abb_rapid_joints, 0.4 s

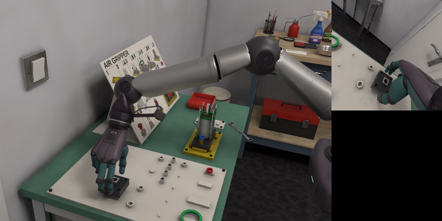R joints -13 61 9 48 31 63 -86, 657 297 42, 0 0 -100, 0 100 0, 67, tips 15 6 124, 23 87 125, 6 88 125, -10 40 66, -21 39 60. Torso joints 635. Base. Camera 344 881 588, 27 -85 -46, -94 -33 6
MoveAbsJ [-12.9,61.1,9.2,48.1,30.8,63.3,-85.6], vmax, fine, tool0;
g_MoveTo 66.6;
Set_thumb [14.8,5.7,124.3];
Set_index [23.3,86.8,125.2];
Set_middle [6.0,87.7,125.3];
Set_ring [-10.0,40.2,66.3];
Set_little [-21.1,38.7,59.9];
Set_torso [634.7];
Set_base [0.0,0.0,0.0];

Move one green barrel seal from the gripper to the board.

MoveAbsJ [-6.3,48.4,9.3,62.2,32.4,65.2,-90.7], vmax, fine, tool0;
g_MoveTo 53.5;
Set_thumb [14.8,11.5,124.3];
Set_index [23.7,82.9,125.2];
Set_middle [6.0,83.4,125.2];
Set_ring [-10.0,40.2,65.3];
Set_little [-21.1,38.7,58.9];
